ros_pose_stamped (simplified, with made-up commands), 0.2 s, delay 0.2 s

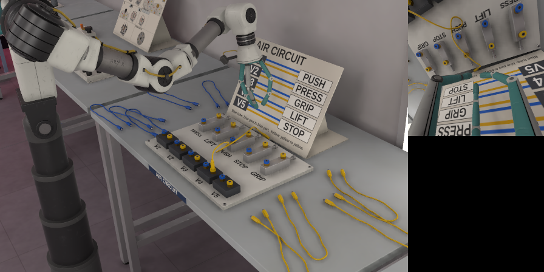R 679 -19 125, 7 -16 -98, 67 74 -7, 23, tips 0 -18 199, 15 9 199, -16 9 199. Base. Camera -86 -1457 902, 32 82 -48, 91 -40 -7
pose: {position: {x: 0.6792, y: -0.0192, z: 0.1246}, orientation: {x: 0.356, y: 0.930, z: -0.064, w: 0.063}}
gripper: {position: 0.0231}
thumb: {thumb_x: 0.0000, thumb_y: -0.0177, thumb_z: 0.1994}
index: {index_x: 0.0155, index_y: 0.0089, index_z: 0.1995}
middle: {middle_x: -0.0158, middle_y: 0.0092, middle_z: 0.1995}
base: {forward: 0.0000, left: 0.0000, turn_left: 0.000}

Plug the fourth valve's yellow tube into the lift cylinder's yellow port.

pose: {position: {x: 0.6815, y: -0.0196, z: 0.1210}, orientation: {x: 0.403, y: 0.913, z: -0.036, w: 0.061}}
gripper: {position: 0.0233}
thumb: {thumb_x: 0.0000, thumb_y: -0.0179, thumb_z: 0.1995}
index: {index_x: 0.0155, index_y: 0.0087, index_z: 0.1997}
middle: {middle_x: -0.0152, middle_y: 0.0086, middle_z: 0.1996}
base: {forward: 0.0000, left: -0.0002, turn_left: 0.000}
